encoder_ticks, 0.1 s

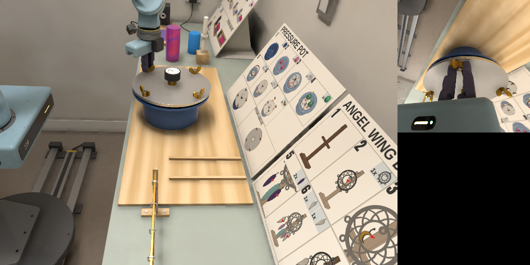R joints -25 27 -11 107 -7 54 34, 517 133 134, 0 0 -100, 62 78 0, 14. Torso joints 447. Base. Camera 565 -737 549, 11 79 -60, 99 -8 8
1768,2356,1920,3269,1965,2663,2435,14,447,0,0,2048

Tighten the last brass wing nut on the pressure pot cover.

1756,2358,1902,3267,1976,2667,2490,0,447,0,0,2048
